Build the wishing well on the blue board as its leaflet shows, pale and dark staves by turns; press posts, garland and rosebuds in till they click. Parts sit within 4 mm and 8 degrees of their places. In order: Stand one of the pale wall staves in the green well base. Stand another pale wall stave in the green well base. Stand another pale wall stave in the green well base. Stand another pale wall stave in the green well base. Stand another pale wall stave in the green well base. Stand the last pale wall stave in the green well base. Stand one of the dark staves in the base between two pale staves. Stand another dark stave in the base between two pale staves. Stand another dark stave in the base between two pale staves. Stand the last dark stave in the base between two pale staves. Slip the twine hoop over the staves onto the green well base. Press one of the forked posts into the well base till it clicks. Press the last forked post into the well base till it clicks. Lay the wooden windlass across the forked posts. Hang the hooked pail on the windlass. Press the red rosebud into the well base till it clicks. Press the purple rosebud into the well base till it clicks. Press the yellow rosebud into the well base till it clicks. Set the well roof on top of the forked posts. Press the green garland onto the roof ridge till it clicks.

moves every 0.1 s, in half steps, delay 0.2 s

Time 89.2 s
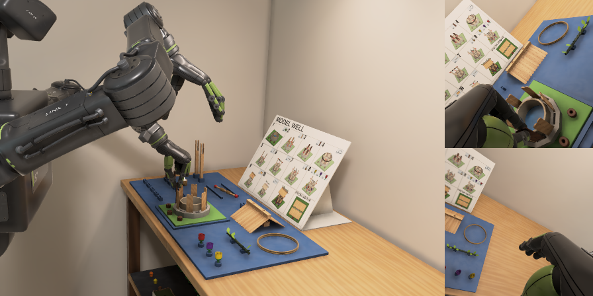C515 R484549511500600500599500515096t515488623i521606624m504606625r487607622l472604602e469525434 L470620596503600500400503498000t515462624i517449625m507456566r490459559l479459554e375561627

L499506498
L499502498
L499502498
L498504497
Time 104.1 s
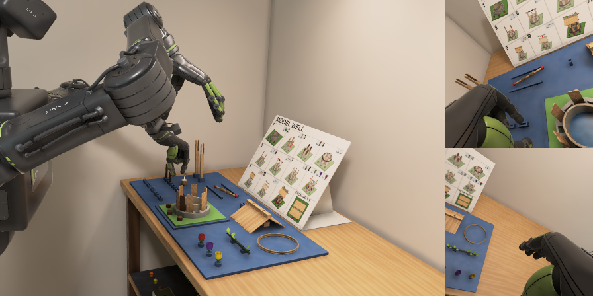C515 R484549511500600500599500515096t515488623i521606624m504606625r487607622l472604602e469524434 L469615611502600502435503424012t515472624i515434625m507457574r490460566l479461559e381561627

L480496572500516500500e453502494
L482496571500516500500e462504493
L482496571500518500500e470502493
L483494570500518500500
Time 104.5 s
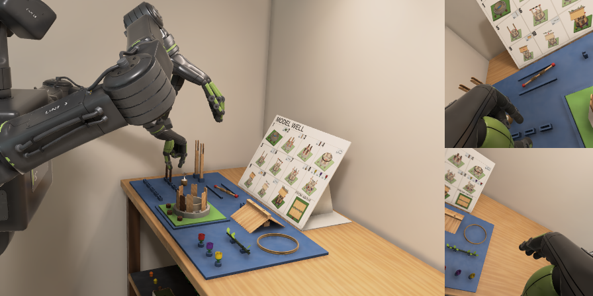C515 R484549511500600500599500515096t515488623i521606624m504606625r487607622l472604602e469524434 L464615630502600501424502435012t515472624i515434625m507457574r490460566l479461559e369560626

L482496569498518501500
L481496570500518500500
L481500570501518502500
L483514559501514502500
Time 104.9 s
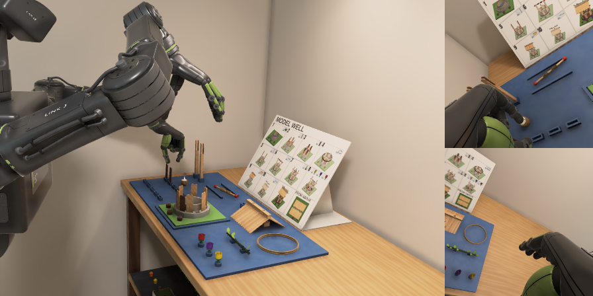C515 R484549511500600500599500515096t515488623i521606624m504606625r487607622l472604602e469525434 L461615646501600500416501446012t515472624i515434625m507457574r490460566l479461559e364560625

L487528546500512500500
L492538524
L497542507
L499538498
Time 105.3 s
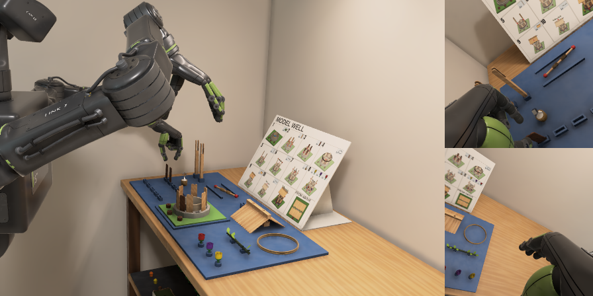C515 R484549511500600500599500515096t515488623i521606624m504606625r487607622l472604602e469525434 L457618659500600499410500456012t515472624i515434625m507457574r490460566l479461559e364560626

L499528498
L498520497
L498512497
hold
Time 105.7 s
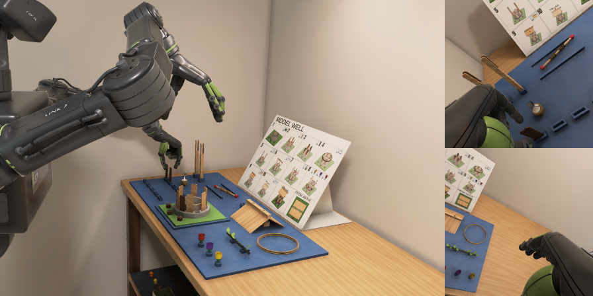C515 R484549511500600500599500515096t515488623i521606624m504606625r487607622l472604602e469525434 L457627661500600499410500457012t515472624i515434625m507457574r490460566l479461559e366560626

hold
hold
Lt500495500i500505500
hold
Lt500495500i500506500
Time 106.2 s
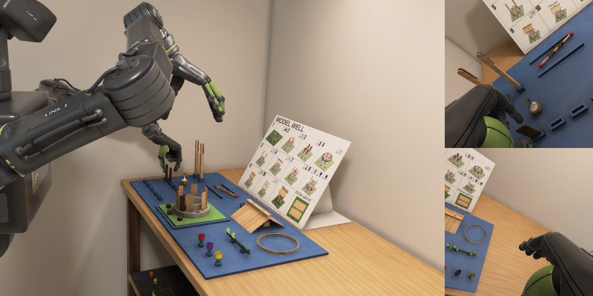C515 R484549511500600500599500515096t515488623i521606624m504606625r487607622l472604602e469525434 L457629661500600500410500457012t515472624i515434625m507457574r490460566l479461559e366560626

Lt500495500i501506500
Lt500495500i501506500
Lt500495500i501506500
Lt500495500i501506500
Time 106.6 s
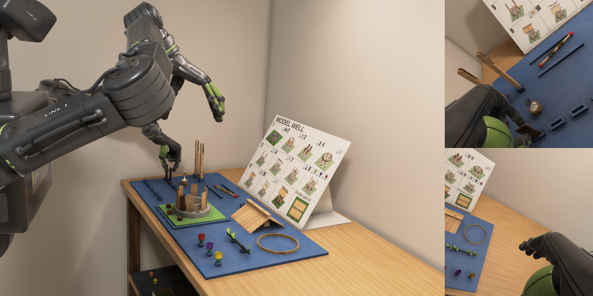C515 R484549511500600500599500515096t515488623i521606624m504606625r487607622l472604602e469525434 L457629660500600500410500457002t515466625i516441626m507457574r490460566l479461559e366560626

Lt500495500
Lt500495500
L499498498t500496498i500506498m500500499r500500499
Lt501495497i501508497m500500497r500500497l500500497
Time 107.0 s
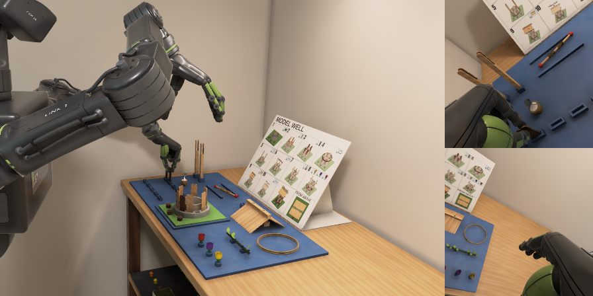C515 R484549511500600500599500515096t515488623i521606624m504606625r487607622l472604602e469525434 L457629660500600500410500457000t515461625i517447626m507457574r490460566l479461559e366560626

Lt500493497i501508497
Lt501492498i501507498m500500497r500500497
L498492497m500500497r500500497l500500498
L498484497m500500497l500500498
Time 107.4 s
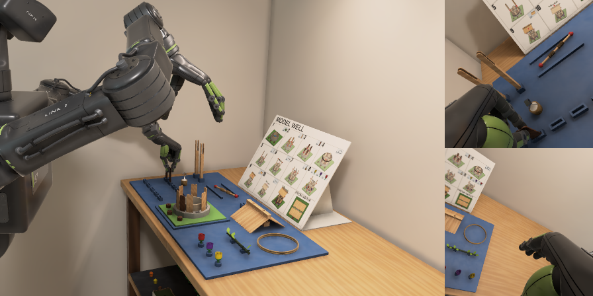C515 R484549511500600500599500515096t515488623i521606624m504606625r487607622l472604602e469525434 L457629661500600500410500457000t515461624i517448625m507456572r491460564l479460557e366560626

L499474498
L501462497m500500497r499499498l500499498
L500446496
L498434497
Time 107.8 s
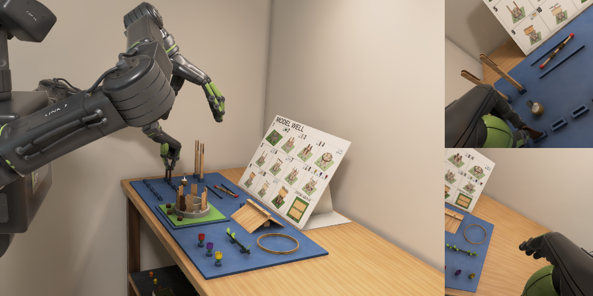C515 R484549511500600500599500515096t515488623i521606624m504606625r487607622l472604602e469525434 L457626661500600500410500456000t515461625i517448626m507456568r491460561l479460555e366560626

L498428494500502500500
L504426488
L513440472500504500500
L527464449500510500500
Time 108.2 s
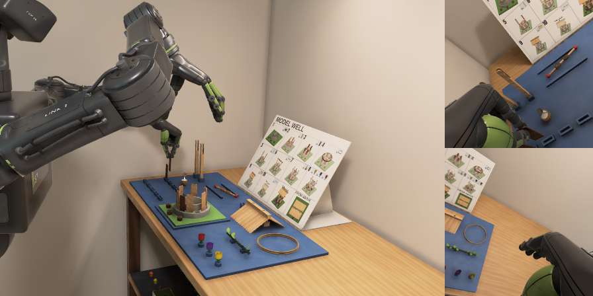C515 R484549511500600500599500515096t515488623i521606624m504606625r487607622l472604602e469525434 L457613660501600500410500457000t515461625i517448626m507456566r490459559l478459554e364559625

L533482433500512500500
L534492428500512500500
L534496428501512497500
L533498429501512497500
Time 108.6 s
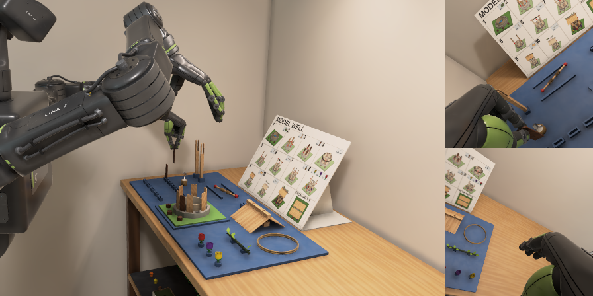C515 R484549511500600500599500515096t515488623i521606624m504606625r487607622l472604602e469525434 L462605651501600500407500463000t515461625i517448626m507456566r490459559l478459554e365559626

L534498431499512498500
L535498429500512500500
L534498431500512500500
L534498428499514498500
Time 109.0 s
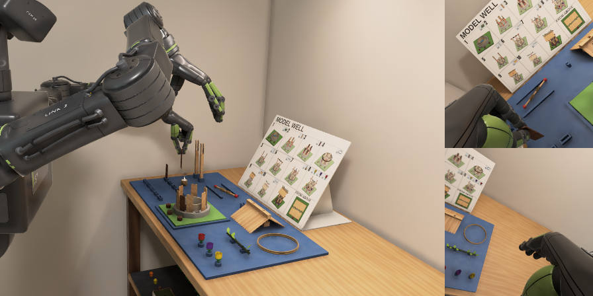C515 R484549511500600500599500515096t515488623i521606624m504606625r487607622l472604602e469525434 L470605636502600500404502471000t515461625i517448626m507456566r490459559l478459554e370560627

L534498428499514498500
L534498431502512499500
L535498432501512497500
L536498431501512497500e546502501
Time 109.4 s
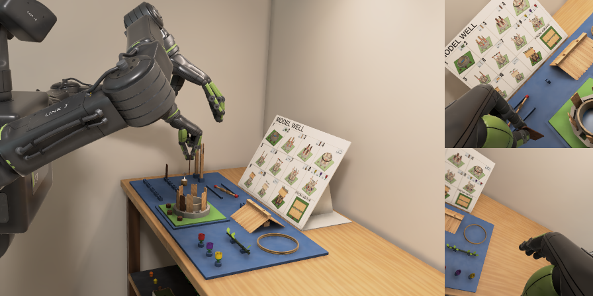C515 R484549511500600500599500515096t515488623i521606624m504606625r487607622l472604602e469525434 L478605621502600499402502481000t515461625i517448626m507456566r490459559l478459554e378561627

L535496432500512500500e548500497
L535496432500512500500e552502495
L533506436501512497500e546506494
L526520445501510497500
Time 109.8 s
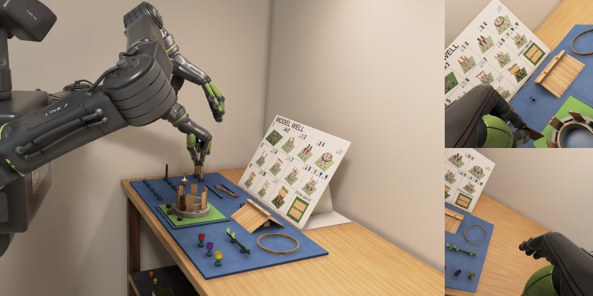C515 R484549511500600500599500515096t515488623i521606624m504606625r487607622l472604602e469524434 L486605606503600500401503490000t515461625i517448626m507456566r490459559l478459554e388562627

L516534461
L505544482500502500500
L500542496
L499536498
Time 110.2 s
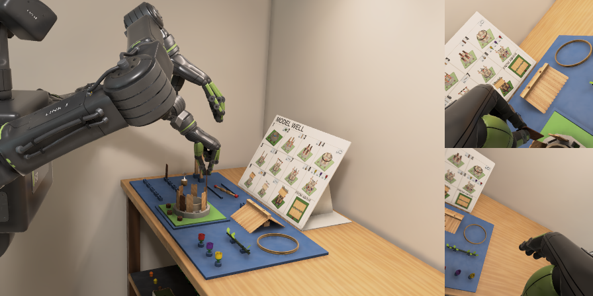C515 R484549511500600500599500515096t515488623i521606624m504606625r487607622l472604602e469524434 L492610595504600500400504497000t515461625i517448626m507456566r490459559l478459554e396564626

L499526498
L499516498
L498508497
L498502497
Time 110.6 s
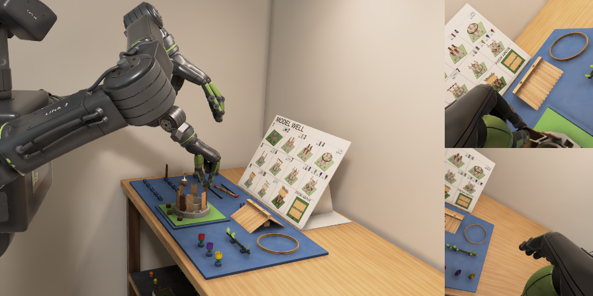C515 R484549511500600500599500515096t515488623i521606624m504606625r487607622l472604602e469524434 L492618594504600500400504497000t515461625i517448626m507456566r490459559l478459554e397566625

hold
hold
L499500498
L499504498
L498508497
